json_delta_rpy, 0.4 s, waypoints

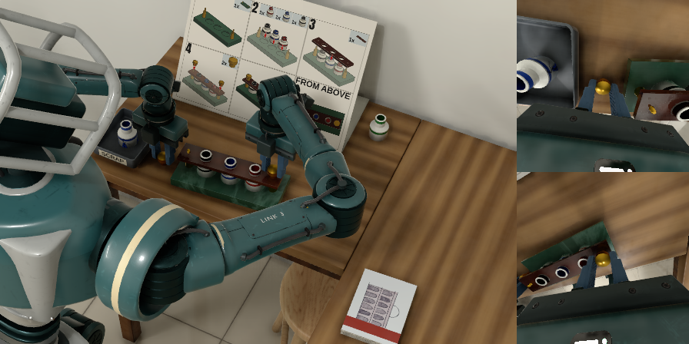R 509 -159 91, 0 0 -100, -1 -100 0, 26. L 461 89 25, 0 0 -100, 0 -100 0, 26. Base. Camera -505 -719 1412, 56 33 -76, 53 -85 2

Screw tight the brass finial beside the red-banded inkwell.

{"right": {"position": {"x": 0.2, "y": 0.0, "z": 0.1}, "rotation": {"roll": 0.0, "pitch": 0.0, "yaw": -37.4}, "grip": 0.21}, "left": {"position": {"x": 0.0, "y": 0.2, "z": -0.1}, "rotation": {"roll": -0.3, "pitch": -0.1, "yaw": 0.0}, "grip": 0.20}, "base": {"forward": 0.5, "left": -0.5, "turn_left": 0.0}}
